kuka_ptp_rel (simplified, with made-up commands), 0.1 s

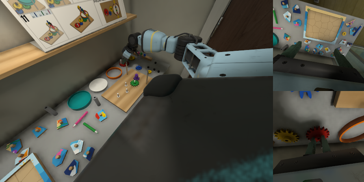R joints 97 63 -72 65 90 -55 -18, 635 -539 784, 45 12 -88, -26 96 0, 20. L joints 117 46 -61 105 94 -115 60, 490 249 1004, 0 0 -100, 0 100 0, 110. Torso joints 350. Base. Head -55 52. Camera 177 -61 1244, 36 -51 -78, -82 -58 0

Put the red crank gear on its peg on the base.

R: PTP_REL {A1 0.34, A2 0.21, A3 0.12, A4 0.36, A5 -0.14, A6 -0.47, A7 0.26}
R: GRIP(0.2)
